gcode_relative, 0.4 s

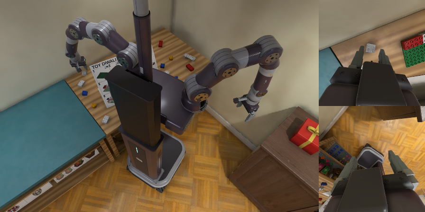R 285 -429 135, 0 0 -100, -67 -74 0, 94. L 73 686 66, 22 19 -96, 67 -75 1, 45. Base. Camera -508 -346 1148, 47 29 -83, 54 -84 0

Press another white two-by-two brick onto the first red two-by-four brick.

T1 G91 G1 X-0.1 Y0.4 Z0.2
T2 G91 G1 X-1.5 Y1.6 Z-13.7
